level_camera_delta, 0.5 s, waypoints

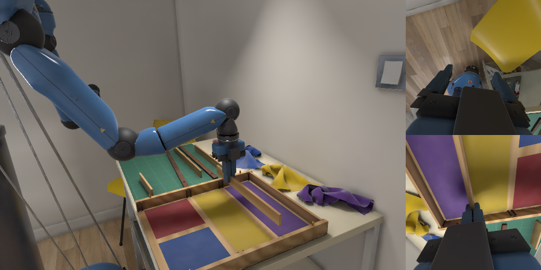R 60 411 812, -1 100 0, -91 -1 -41, 7. L -632 415 1535, -1 100 1, 100 0 2, 94. Base. Camera 1286, -2 31 95, 100 7 0

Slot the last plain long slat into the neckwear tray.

R509514493500500499493 L500500500 B500500500
